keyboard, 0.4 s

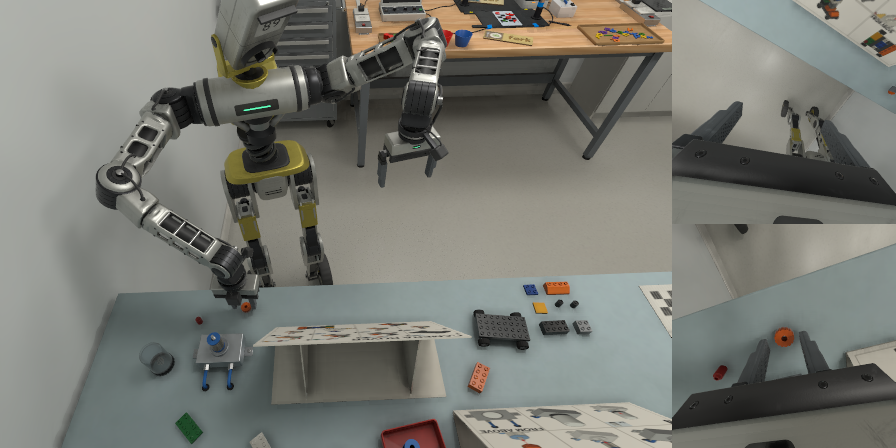R -261 925 474, 0 100 -1, 100 0 -3, 42. L 159 614 648, 0 100 0, -96 0 -28, 110. Base. Camera 958, -1 77 63, 100 1 0

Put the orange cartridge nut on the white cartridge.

R> f15
